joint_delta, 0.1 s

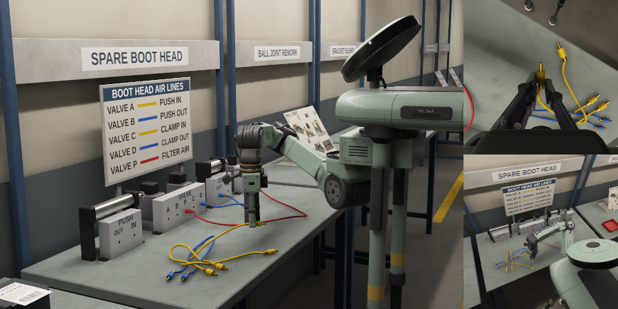R joints 37 105 -64 135 120 -97 -103, 461 172 87, -1 0 -100, -45 89 0, 13. Torso joints 606. Base. Camera -247 1622 576, 46 -87 -18, -88 -47 -2

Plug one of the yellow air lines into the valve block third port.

R557519482487498520631487 T501 B500500500
